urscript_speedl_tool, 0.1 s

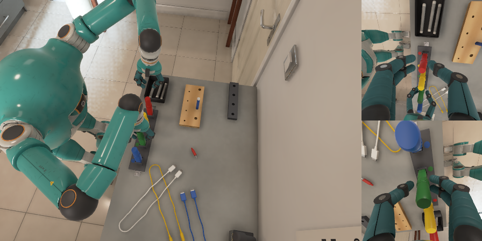R -145 833 368, 0 100 1, -96 0 29, 31, tips 0 -25 146, 12 23 146, -12 24 146. L -117 750 559, -12 99 2, 98 12 -15, 24, tips 0 21 146, 12 -20 146, -12 -21 146. Base. Camera 948, 1 89 47, 100 -2 0

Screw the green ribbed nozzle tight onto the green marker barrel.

speedl(in_tool([-0.003, -0.003, 0.004, 0.04, 0.05, -2.06]), a=5) # right
rq_move(192) # right
set_thumb([0.000, 0.000, 0.000]) # right
set_index([0.000, 0.000, 0.000]) # right
set_middle([0.000, 0.000, 0.000]) # right
speedl(in_tool([0.000, 0.000, 0.000, 0.00, 0.00, 0.00]), a=5) # left
rq_move(205) # left
set_thumb([0.000, 0.000, 0.000]) # left
set_index([0.000, 0.000, 0.000]) # left
set_middle([0.000, 0.000, 0.000]) # left
set_base([0.000, 0.000, 0.00])
